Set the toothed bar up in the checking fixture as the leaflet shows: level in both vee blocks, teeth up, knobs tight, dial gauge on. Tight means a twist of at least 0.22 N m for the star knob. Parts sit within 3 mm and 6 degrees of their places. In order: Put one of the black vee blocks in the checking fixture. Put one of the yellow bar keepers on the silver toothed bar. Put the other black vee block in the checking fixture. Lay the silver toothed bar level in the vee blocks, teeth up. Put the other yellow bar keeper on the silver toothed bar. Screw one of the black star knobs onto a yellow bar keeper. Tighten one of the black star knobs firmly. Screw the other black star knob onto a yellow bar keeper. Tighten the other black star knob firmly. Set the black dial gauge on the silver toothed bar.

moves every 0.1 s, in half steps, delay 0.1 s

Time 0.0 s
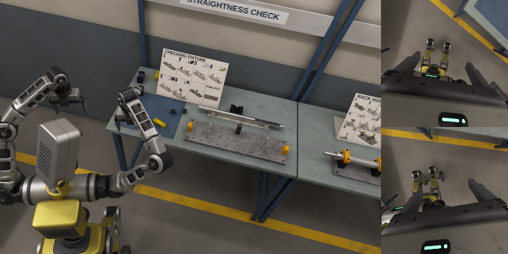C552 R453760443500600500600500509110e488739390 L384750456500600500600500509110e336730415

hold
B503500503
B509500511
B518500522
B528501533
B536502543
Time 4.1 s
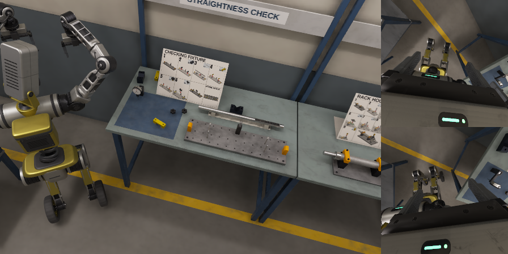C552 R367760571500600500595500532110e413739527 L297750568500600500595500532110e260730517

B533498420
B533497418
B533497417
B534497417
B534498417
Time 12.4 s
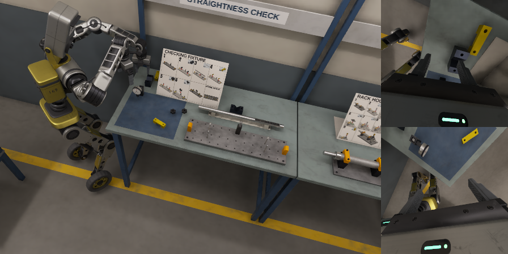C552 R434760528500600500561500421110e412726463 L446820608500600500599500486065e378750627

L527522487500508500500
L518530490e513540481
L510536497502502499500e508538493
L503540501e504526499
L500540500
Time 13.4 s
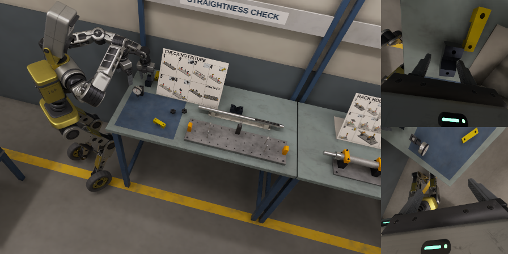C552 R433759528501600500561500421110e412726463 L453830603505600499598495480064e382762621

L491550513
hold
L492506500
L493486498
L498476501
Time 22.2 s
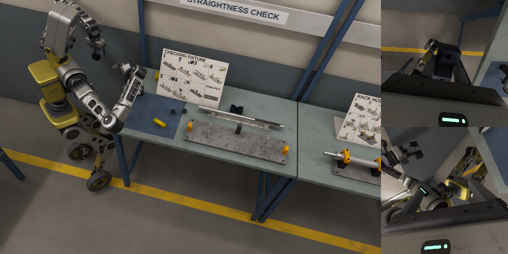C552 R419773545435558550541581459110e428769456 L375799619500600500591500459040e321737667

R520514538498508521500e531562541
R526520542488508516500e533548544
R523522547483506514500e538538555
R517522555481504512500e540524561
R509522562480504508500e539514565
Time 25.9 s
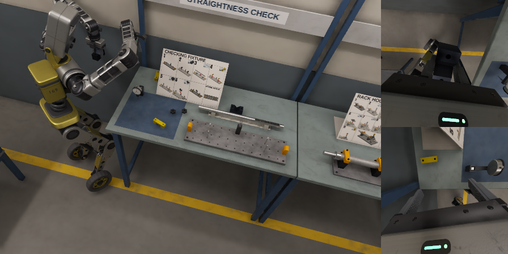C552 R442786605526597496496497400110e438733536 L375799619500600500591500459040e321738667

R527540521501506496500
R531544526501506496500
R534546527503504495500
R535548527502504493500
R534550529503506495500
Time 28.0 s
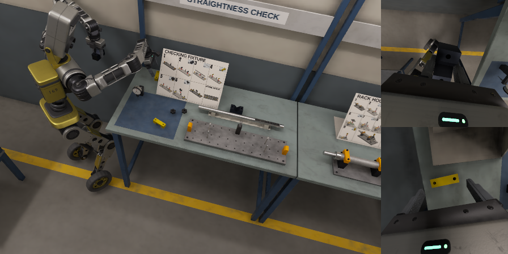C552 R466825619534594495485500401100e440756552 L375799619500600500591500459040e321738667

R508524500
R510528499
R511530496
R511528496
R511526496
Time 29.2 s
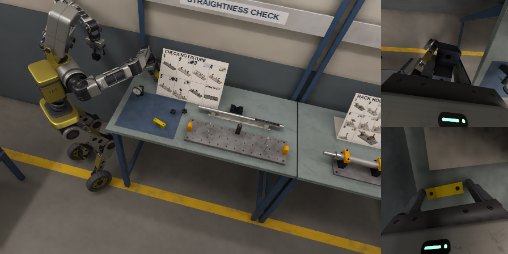C552 R470836618534594495485500401100e441763553 L375799619500600500591500459040e321738667

R500500500500500500460
R500500500500500500460
R499500498500500500490
R499500498500500500490
R500500500500502500490
hold
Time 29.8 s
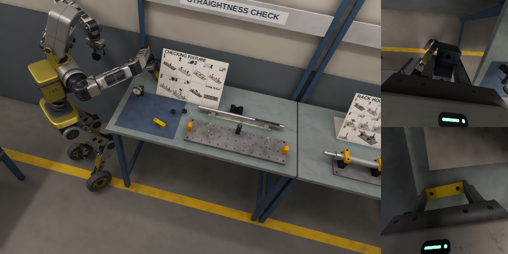C552 R470836618534594495485500401080e441763553 L375799619500600500591500459040e321738667

hold
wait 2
R494486500
R488470502500498500500e497474497
R482450501
R475436499
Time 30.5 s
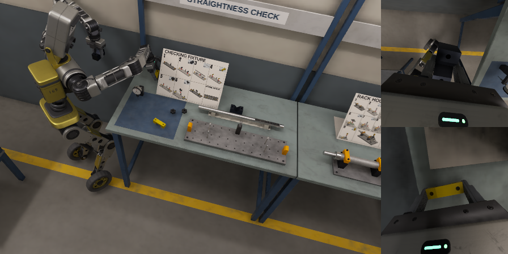C552 R468832618534594495485500401080e441758552 L375799619500600500591500459040e321738667

R470426497
R467422494
R465424488501502502500
R462426480501506502500
R462428472500506500500
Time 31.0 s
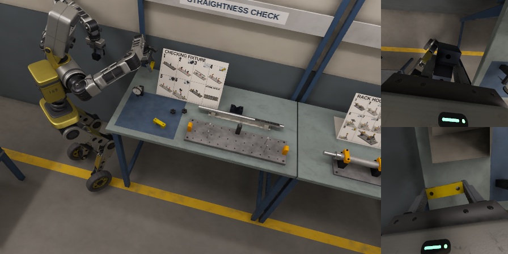C552 R460813617534594495485500401080e440748549 L375799619500600500591500459040e321738667

R460430466500506500500
R461434462498508501500
R462440457498510501500
R466450452500510500500e495460462
R473462441500512500500
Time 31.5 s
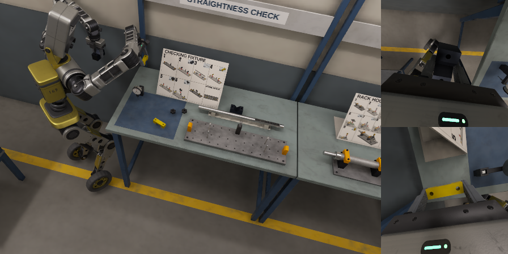C552 R449793606533594493477501403080e439734538 L375799619500600500591500459040e321738667

R478476427498516501500
R482486420498518501500
R484492415500518500500
R487496412501518502500
R487496412499518503500
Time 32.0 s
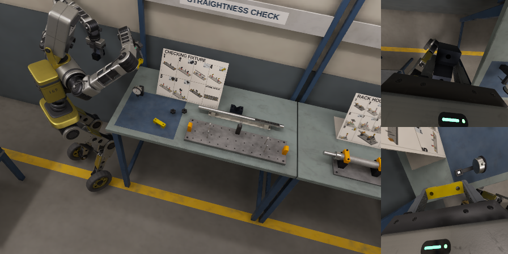C552 R443788585532594488462501407080e441730519 L375799619500600500591500459040e321738667

R487496412498518501500e499496429
R487496412498518501500e496498426
R485496412498518501500e496504426
R487496418498518501500
R490496428500516500500
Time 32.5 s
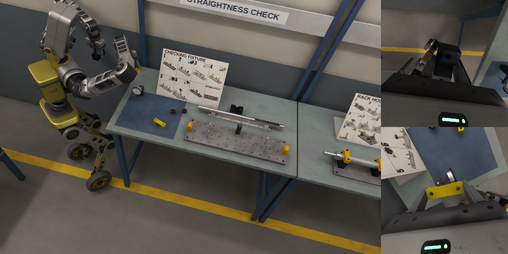C552 R439787561529594482448500415080e440731499 L375799619500600500591500459040e321738667

R493498444500514500500
R494498460498510501500
R496498480
hold
R500500500
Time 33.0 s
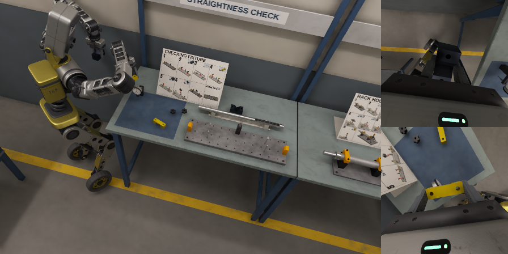C552 R437787550527594480440500420080e439733491 L375799619500600500591500459040e321738667

hold
B499500501
B493500508
B483500522
B471499537
R496498499 B460498550
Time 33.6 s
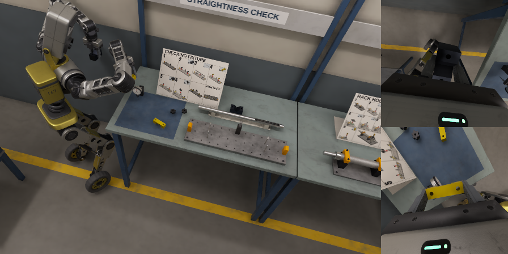C552 R432787552528594481445500416080e437733494 L365799617500600500594500465040e308738661

L495494497 B451497560
R497498499 B447497567
L497494499 B445497569
B446497568
B450497563
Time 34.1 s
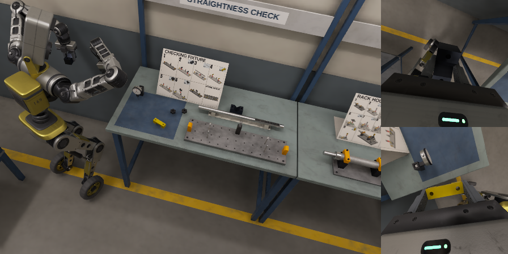C552 R407787556533594489468500405080e427733501 L326799602501600500599499489040e260738630

R502500499 B457497555
B467498543
B478499529
R503500501501500502500 L505496503 B489500514
R502500499 B493500499
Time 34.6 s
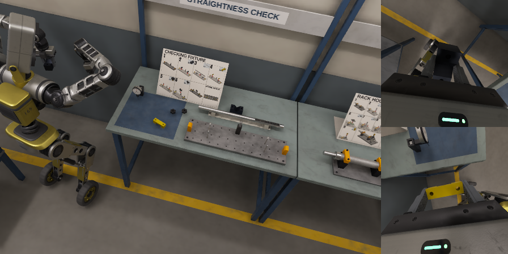C552 R393786555534594494482500402080e421733503 L306799588501600500600499504040e237738607

B484500484
B469501471
B456502461
R498498492 L498492494 B447502453
B442502449
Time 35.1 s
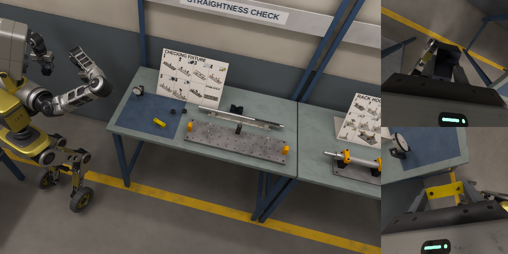C552 R390787533532594491472500404080e415733483 L307799575500600500600500494040e240738602

L501494497 B442503449
B447503453
B456502461
B468501471
R503500503 B483500484
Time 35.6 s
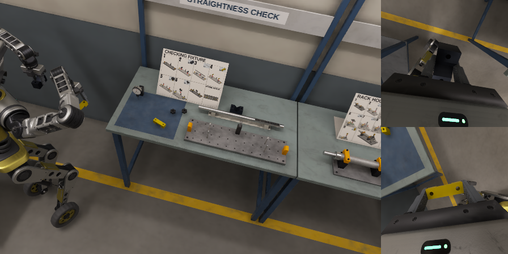C552 R377787490530594485455501411080e390733432 L304799547500600500597500476040e242738585

L499496504
B501500500
L501496502 B500500499
B497500498
B495500497
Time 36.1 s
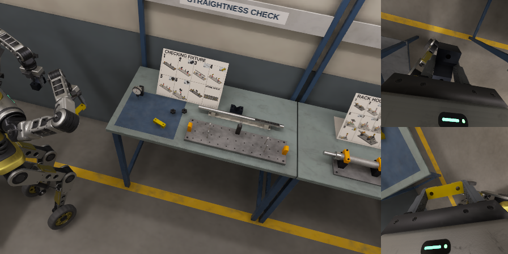C552 R377787488530594485454500411080e388733430 L303799546500600500597500475040e242738584

R498500501 B495500496
B494500495
B494500494
B493500494
B492500493
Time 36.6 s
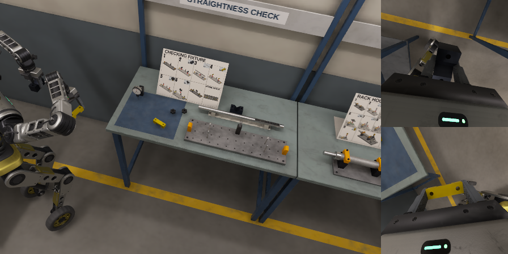C552 R375787484530594484452500412080e385733426 L303799543500600500596500473040e242738582

B492500493
B492500492
B491500492
B490500492
B490500491
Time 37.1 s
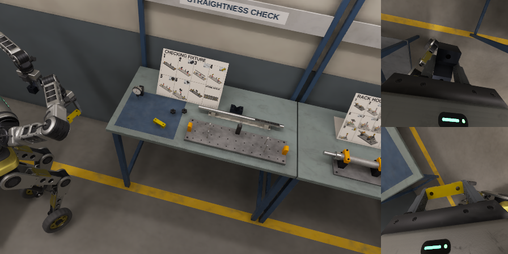C552 R372787477529594483450500413080e380733419 L301799538500600500595500470040e242738580

B490500491
B490500491
B490500491
B489500490
B489500490
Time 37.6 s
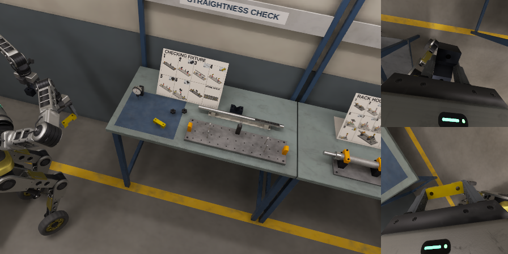C552 R368787470529594482447500415080e374733411 L300799533500600500594500466040e242738577

B490500491
B490500491
B490500491
B490501491
B491501492
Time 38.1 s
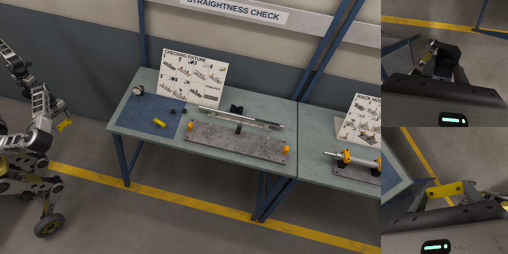C552 R364787462528594481444500417080e368733403 L298799528500600500593500463040e242738574

B492500493
B492500493
B492500493
B493500494
B494500495
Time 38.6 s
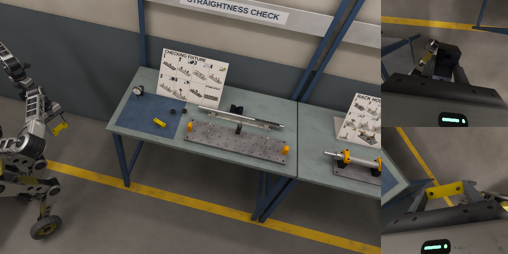C552 R361787457527594480442500419080e364733399 L297799525500600500592500461040e242738572

B495500495
B496500496
B497500497
B498500498
B498500499
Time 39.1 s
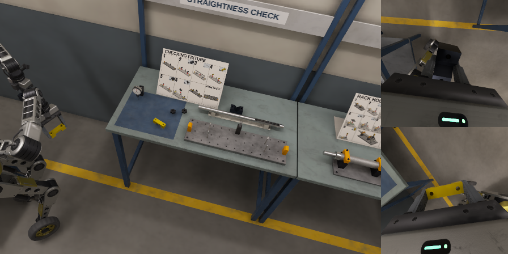C552 R359787454527594480440500420080e361733395 L296799523500600500591500459040e242738570

hold
hold
hold
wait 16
B501500496
B502500489
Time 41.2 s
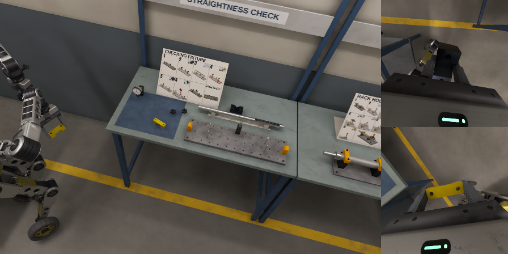C552 R359787454527594480440500420080e360733395 L296799522500600500591500459040e242738570

B504500479
B505500469
B507500460
R499500498 B508500453
B510499445
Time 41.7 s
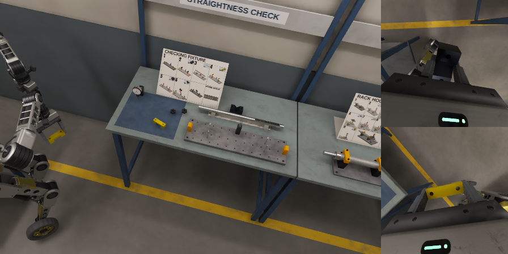C552 R360787444525594477432500427080e357733387 L305799519500600500586500449040e255738573

L501494497 B511499439
R501500497 B512499433
B512499428
B513499425
R497498499 B513499423
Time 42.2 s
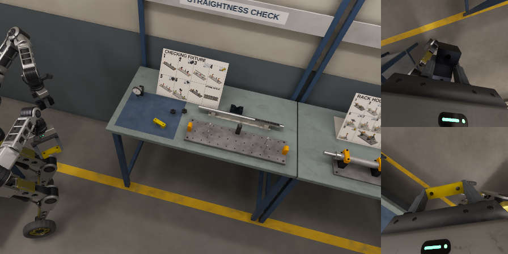C552 R360787418517594471414500449080e339733363 L329799506500600500568500427040e298738571

B513499421
B514499421
B514499423
B513499425
B512499428
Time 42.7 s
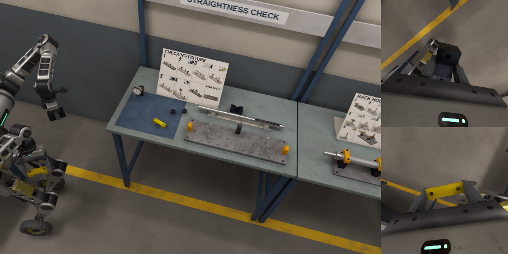C552 R352787393508594467403500477080e315733346 L348799486500600500544500410040e338738557

B511500433
R500500500 B511500439
B510499445
B508499452
B507500460
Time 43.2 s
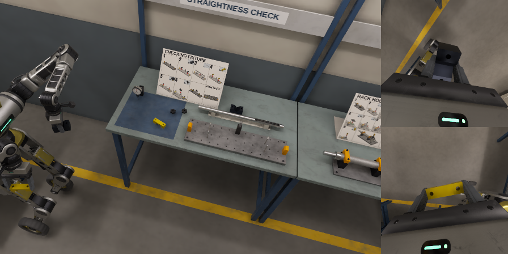C552 R340787375500594466400500500080e294733339 L358799467500600500522500402040e364738539

B505500469
R501498502 L501496502 B504500479
B502500488
R501498502 L499494503 B501500496
B503500500
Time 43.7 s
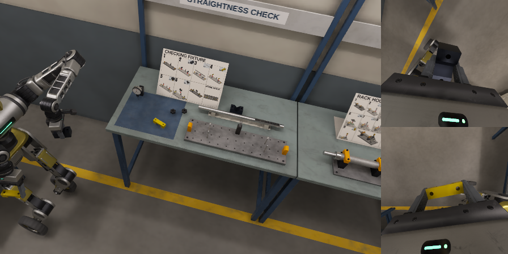C552 R336787371498594466400500507080e287733337 L360799461500600500515500401040e371738532

B508500500
B513500500
B518500500
B523500500
B527500500
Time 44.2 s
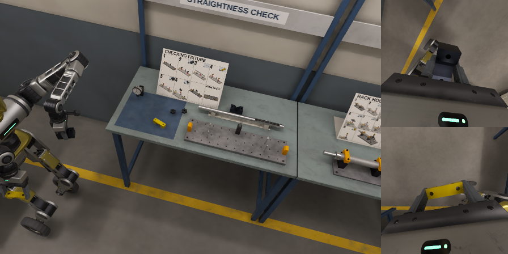C552 R344787368498594466400500507080e295733335 L367799458500600500515500401040e379738529

B531500500
B535500499
L500496500 B539500499
B543500500
B547500500
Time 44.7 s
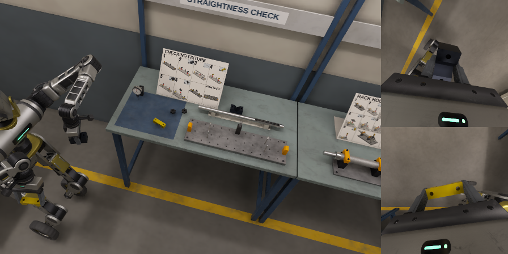C552 R363787361498594466400500507080e314733328 L387799451500600500515500401040e398738522

B550500500
B553500500
R500500500 B557500500
B560500499
B562500499
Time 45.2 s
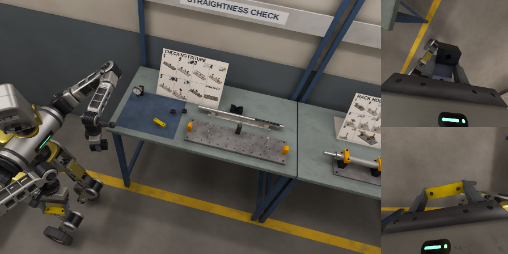C552 R391787351498594466400500507080e343733318 L416799441500600500515500401040e427738512

B564500500
B567500500
B569500500
B570500500
B571500500
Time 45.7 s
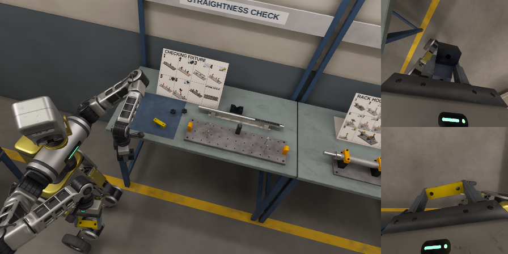C552 R427787338498594466400500507080e378733305 L451799428500600500515500401040e462738499

B572500499
B573500499
B573500500
B573500500
B573500500
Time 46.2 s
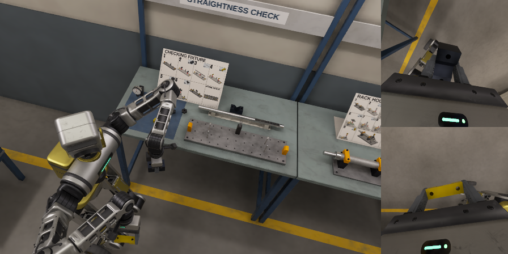C552 R465787324498594466400500507080e416733291 L489799414500600500514500401040e501738485

B573500500
B572500500
B570500499
B569500499
B567500500
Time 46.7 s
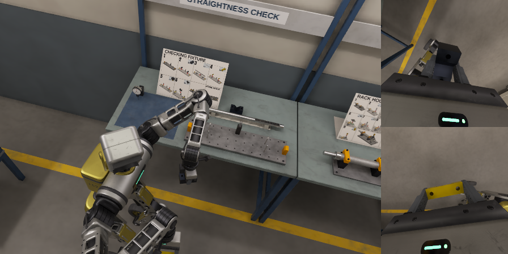C552 R502787310497594466400500508080e453733277 L527799400500600500514500401040e538738471

B565500500
B563500500
B560500500
B557500500
B554500499
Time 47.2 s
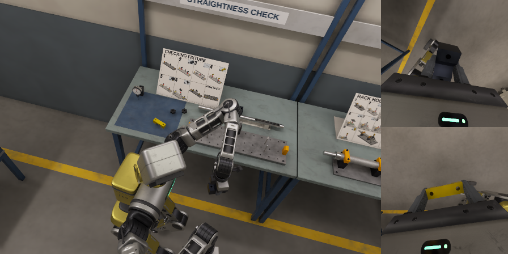C552 R532787300497594466400500508080e480733267 L556799389500600500514500401040e565738462

B551500499
B548500500
B544500500
B540500500
B536500500
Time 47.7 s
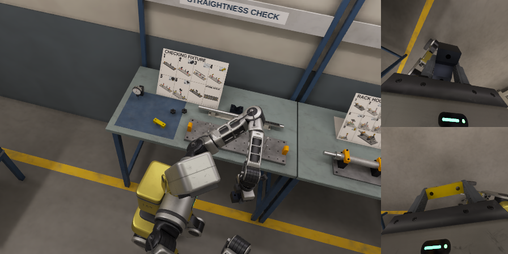C552 R559787290497594466400500508080e510733256 L584799379500600500514500401040e595738450

B532500500
B528500500
B523500500
B518500500
B514500500
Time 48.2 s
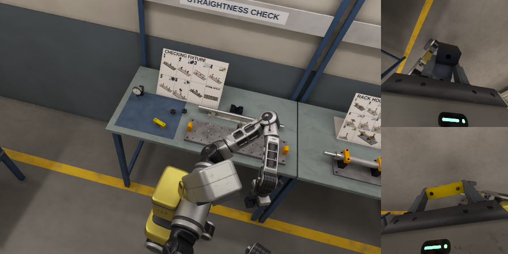C552 R572787285497594466400500508080e522733252 L596799374500600500514500401040e607738446

B510500500
hold
hold
hold
hold
